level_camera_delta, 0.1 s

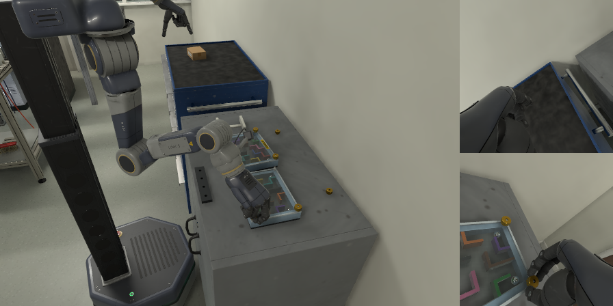R 62 593 523, 0 100 0, 78 0 -63, 12, tips 15 32 124, 24 59 125, 6 60 125, -10 43 56, -22 41 51. L -221 341 1309, 0 100 0, -94 0 -33, 71, tips 15 12 123, 15 -104 124, 6 -44 74, -10 -41 66, -21 -39 60. Base. Camera 643, 0 60 80, 100 0 0

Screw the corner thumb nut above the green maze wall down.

R500500500500526500488t502513496i499493498m500495498r500500500l500500500 L500500500500500500499t500500501i500498500m500500500r500500500l500500500 B500500500
